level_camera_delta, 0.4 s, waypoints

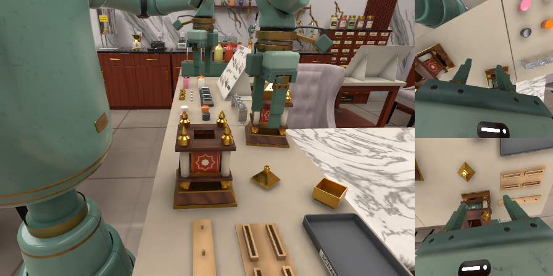R 119 159 439, -1 100 0, 15 0 -99, 83. L -13 136 770, 0 100 0, 52 0 86, 54. Base. Camera 386, 1 44 90, 100 -2 0

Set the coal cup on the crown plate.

R524504499501490499500 L500500500500499500500 B500500500
